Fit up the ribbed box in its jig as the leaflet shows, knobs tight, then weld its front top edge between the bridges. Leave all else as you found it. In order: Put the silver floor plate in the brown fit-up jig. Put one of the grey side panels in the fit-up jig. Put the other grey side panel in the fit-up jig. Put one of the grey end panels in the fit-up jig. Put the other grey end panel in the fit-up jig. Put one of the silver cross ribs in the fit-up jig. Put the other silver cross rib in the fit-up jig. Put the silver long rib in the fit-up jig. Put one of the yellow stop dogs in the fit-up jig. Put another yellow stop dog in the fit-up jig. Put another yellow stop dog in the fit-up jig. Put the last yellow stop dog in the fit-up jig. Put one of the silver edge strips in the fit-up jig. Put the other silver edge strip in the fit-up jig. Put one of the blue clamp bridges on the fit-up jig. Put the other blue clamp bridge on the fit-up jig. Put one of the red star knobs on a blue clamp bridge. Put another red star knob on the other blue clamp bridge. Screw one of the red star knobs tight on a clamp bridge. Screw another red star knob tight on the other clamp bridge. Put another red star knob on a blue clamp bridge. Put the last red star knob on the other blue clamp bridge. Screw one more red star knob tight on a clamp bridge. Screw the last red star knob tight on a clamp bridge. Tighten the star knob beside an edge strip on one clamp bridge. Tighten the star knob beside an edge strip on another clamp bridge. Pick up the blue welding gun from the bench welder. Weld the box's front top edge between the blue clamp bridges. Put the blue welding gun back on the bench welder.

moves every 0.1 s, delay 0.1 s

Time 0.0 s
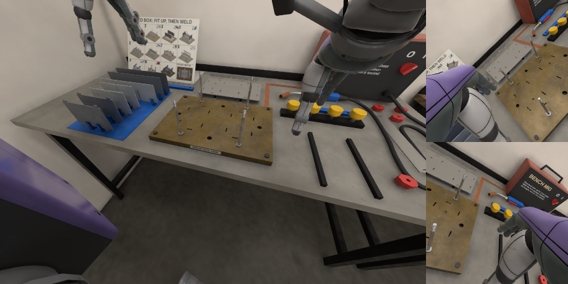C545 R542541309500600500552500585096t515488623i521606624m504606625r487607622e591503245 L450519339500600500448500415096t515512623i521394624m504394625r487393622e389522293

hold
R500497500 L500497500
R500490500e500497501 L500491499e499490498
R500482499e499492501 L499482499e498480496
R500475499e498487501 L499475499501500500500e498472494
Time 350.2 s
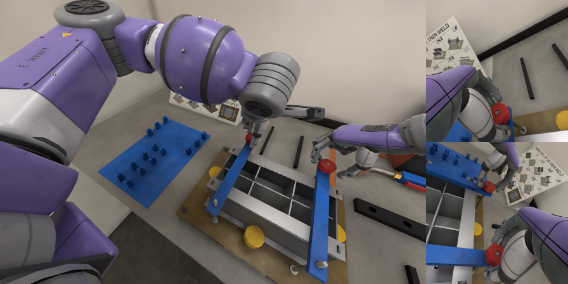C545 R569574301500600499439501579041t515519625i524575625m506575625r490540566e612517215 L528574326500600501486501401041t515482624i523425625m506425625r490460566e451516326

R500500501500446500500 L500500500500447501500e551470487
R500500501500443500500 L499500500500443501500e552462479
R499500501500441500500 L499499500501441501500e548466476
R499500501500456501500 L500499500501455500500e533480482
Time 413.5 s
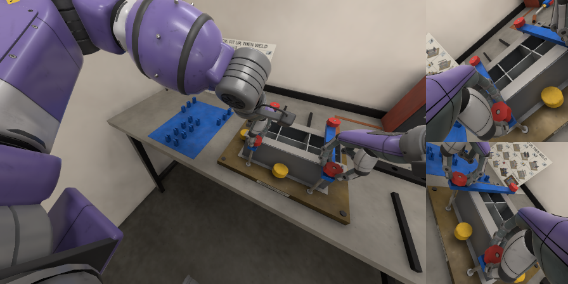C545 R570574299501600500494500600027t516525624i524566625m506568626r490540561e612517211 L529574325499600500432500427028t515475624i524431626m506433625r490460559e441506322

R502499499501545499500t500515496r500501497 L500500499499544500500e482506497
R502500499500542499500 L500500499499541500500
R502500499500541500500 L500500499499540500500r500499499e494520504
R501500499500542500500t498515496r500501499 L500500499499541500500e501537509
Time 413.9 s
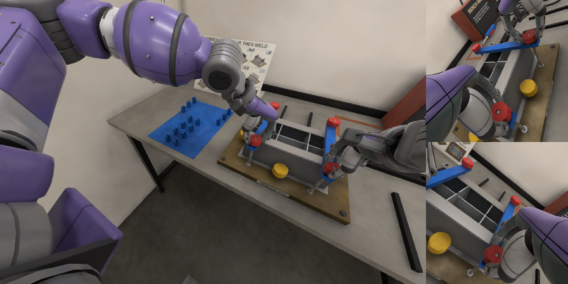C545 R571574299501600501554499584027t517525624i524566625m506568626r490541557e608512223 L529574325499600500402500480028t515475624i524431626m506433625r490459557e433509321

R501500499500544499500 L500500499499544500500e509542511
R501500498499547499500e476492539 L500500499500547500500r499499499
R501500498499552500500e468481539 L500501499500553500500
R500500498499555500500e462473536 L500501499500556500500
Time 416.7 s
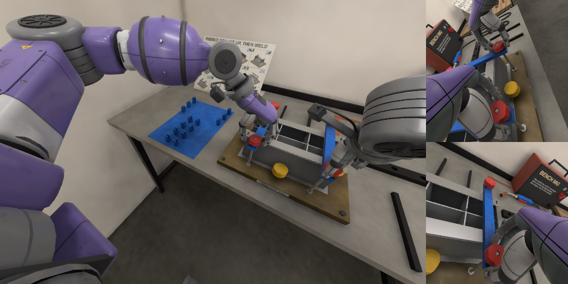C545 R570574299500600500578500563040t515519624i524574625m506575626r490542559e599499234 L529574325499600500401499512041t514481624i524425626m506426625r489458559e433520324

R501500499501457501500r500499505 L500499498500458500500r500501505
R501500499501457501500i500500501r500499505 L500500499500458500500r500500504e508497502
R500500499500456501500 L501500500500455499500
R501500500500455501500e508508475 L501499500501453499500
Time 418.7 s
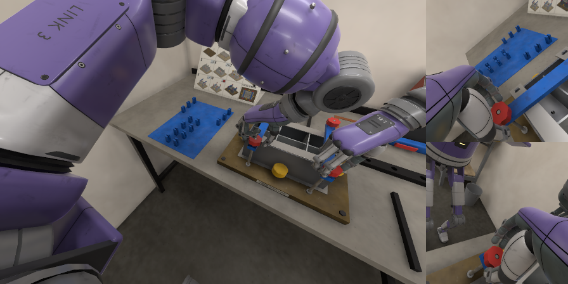C545 R570574299499600499401499486041t515519624i524575626m506575626r490541566e606527235 L529574324500600501579500439042t515481624i524425626m506425625r490460566e480501317

R500500500500502500500t500504500i500494499m500494499 L500500500500502500500i500506500m500505500
R500500500500506500500t500500499i500494500m500494500 L500500500500506500500t500496500i500507500m500505500
R500500500500524499500i500494500m500495500 L500500500500524500500i500502499m500505500
R500500501500545499500m501500500 L500500500500544500500t501500500i500503499m500501500e474491504
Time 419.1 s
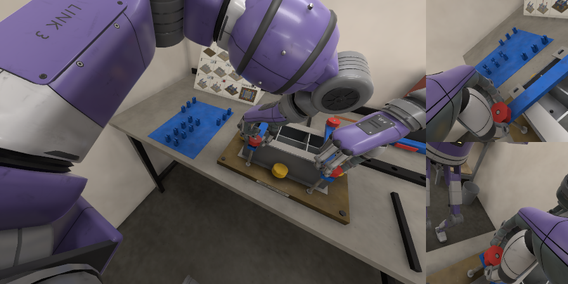C545 R571574299499600499400499493032t515521624i524567626m506568626r490541566e606527234 L529574324500600501574500433031t515477624i524431626m506431626r490460566e480501316

R501500500501556499500t501505500i500499499m500498499 L500500499500556500500t500493499i499504499m500502499r500500499
R501500501502557500500t501511498i499497498m500495497r500500498 L500500500500557500500t500487497i499508499m500505498r500500497e456495507
R501499501502552501500t501517497i499493498m499490497r500500497 L500500500499552500500t500483496i499510498m500508497
R501499501502548501500i498492498m499490497e503478473 L500500500499547500500i499510497r500500497e452515511
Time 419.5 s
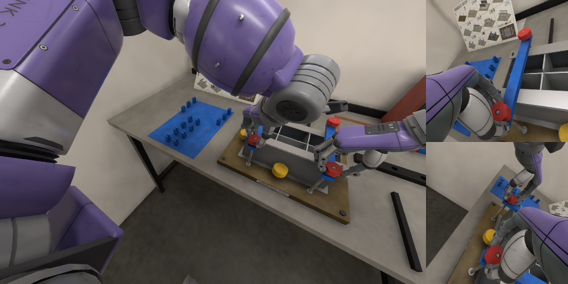C545 R570574299501600499423501564028t516524624i524566625m506569625r490541565e612524218 L529574325500600500507500400029t516476624i524432626m506431626r490460564e466498319

R502499501501544500500t500515497i499491498m499490497r500500497 L500500500500543500500t500483496i498512497m499510497r500500497
R502499501501544500500r500500497 L500500500500543499500i498511497
R502500500500542500500e499495500 L500500500500542500500r500500497e459511500
R502500500500542500500r500500497 L500500500499542500500
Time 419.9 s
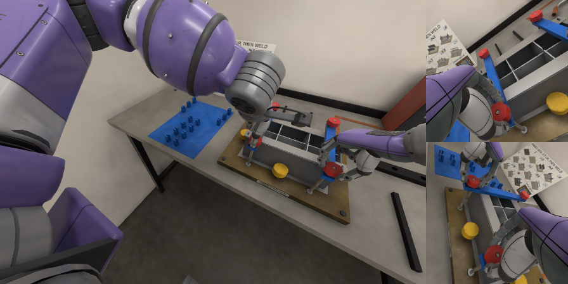C545 R570574299500600500475500597027t516525624i524566625m506569626r490541561e612517210 L529574324500600500447500415028t516475624i524432626m506432626r490460561e448503322

R502499500501545499500 L500501499499543500500r500499497e467509497
R502499500501547499500 L500501499499545500500
R503499500501544499500t499514496m500489496r500501498 L500501500499543500500
R503499499500541499500 L500501500499540499500t500483495r500499498
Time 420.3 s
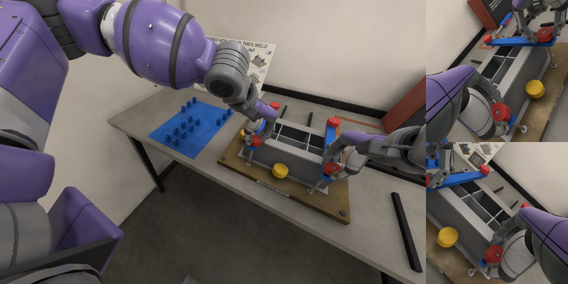C545 R570574299500600500537500593027t516525624i525566625m506569626r490541559e611515217 L529574324499600501407499462028t515475624i524432626m505432626r490459558e435507321

R502499499500540499500 L500500500499539499500e494524505
R502500499500542499500r500501498 L500500500499541500500e502536509
R502500498500544499500e479493539 L500500500499544500500e511541512
R501499498499547499500e475493540 L500500500500547500500
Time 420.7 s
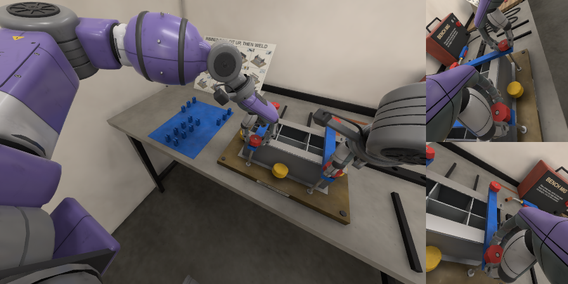C545 R571574300500600501582499558027t516525624i525566625m506568626r490542556e605513231 L529574324499600500402499518028t515475624i524433626m505432626r490458556e433516323

R501500498499553500500e468481539 L500501500500553500500
R500500497499557500500e460468536 L500500500500557500500
R500500497499558499500e459469531 L500500500500558500500
R500499498499549499500e468481523 L501500500500549500500
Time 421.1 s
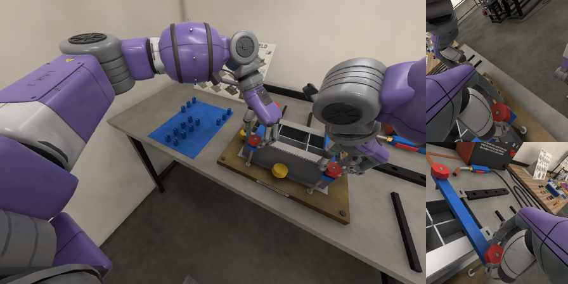C545 R571574300500600501599500486027t517525624i525566625m506568626r490542556e593506246 L529574324500600499441500581028t515475624i524433626m505432626r490458556e445526327

R499499498499526500500 L501500500500526500500
hold
hold
R500500499500500500500t498515496m500491497r500501500
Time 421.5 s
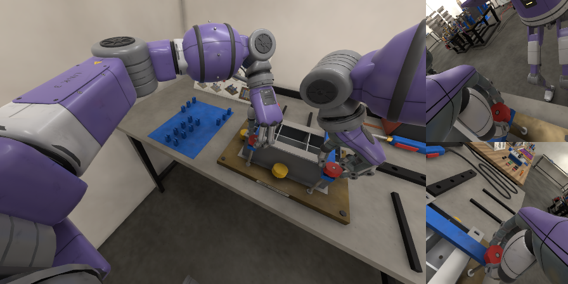C545 R571574300501600500589499454027t516525624i525565625m506568626r490542556e585501252 L529574324500600499471501596028t515476624i524433625m506433625r490458556e457527327

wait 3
R500500500500500500500
hold
hold
Lt499483496i499509498m501508497r500499500
hold
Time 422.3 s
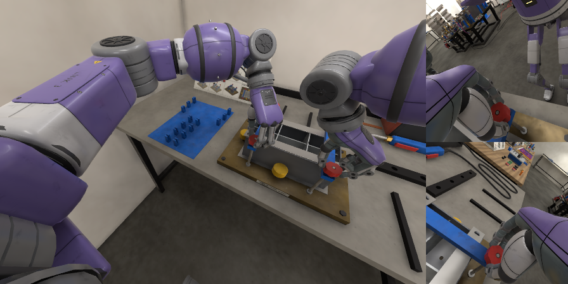C545 R571574300501600501589499454027t515524624i524565625m507568626r490543556e585501252 L529574325500600499471500596028t515476624i524433625m506433625r490458556e457527327

R500500499t499508499i499497499m500495499 Lt499491498i499505499m500504498
R499499498499498500500t501500500i500499500m500499500 L500500500500499500500t501500500i499500500m499500500r500501500
R498499498499486500500t500499500i500501500m500501500 L500500500501487500500t500501500i500499500m499499500
R498499498499465501500t499499500i500502500m500502500 L500500500501465500500t500501500i500498500m499499500
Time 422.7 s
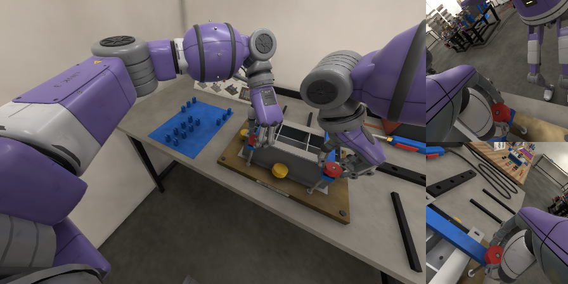C545 R571574300501600501589499454028t516523624i524566625m507568626r490543556e585501252 L529574324500600499470500595029t515476624i524433626m506432625r490457556e457527327

R498499499500448501500t499498500i500502500m500503500e519490474 L499500500501448499500t500502500i500498500m500498500e450494496
R498499499500441500500t499498500i500502500m500503500 L499500500501441499500t500503500i500498500m500497500
R498500499500444500500t499495500i499507500m500505500r500498504 L499499499500444499500t500504500i500494499m500494500r500501504e456484491
R499500499500451500500t499497500i499507499m500504499r500497506 L500500499500450498500m500495500r500501505e468479490
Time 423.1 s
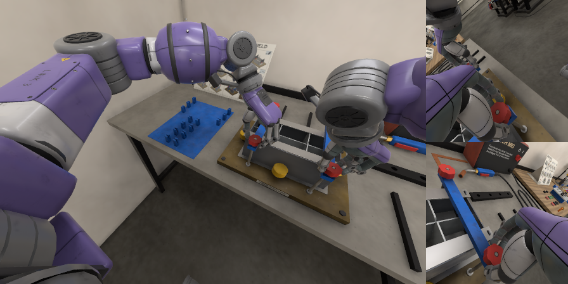C545 R571574300500600500599500515034t516521624i525570626m507572626r490543556e592498244 L529574325499600502421498561034t515479624i524430626m506429626r490458556e441525326

R499500500500457501500t500499500r500498507e528514464 L500500499500457498500i500497500m501497500r500502506
R500500500500459501500i500501500r500499506 L500500499500459499500r500501506
R501500499500459501500r500500504 L500500499500458500500r500500505
R501500499501458500500m499500500r500500503 L500500499500458499500e501497500
